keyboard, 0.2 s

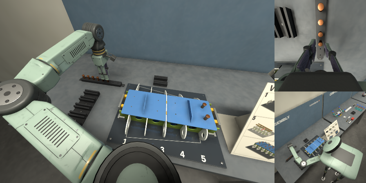R -194 418 504, 0 100 0, 20 0 98, 28. Base. Head 0 49. Camera 481, 0 75 66, 100 0 0

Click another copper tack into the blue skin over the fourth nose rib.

> d1 f3
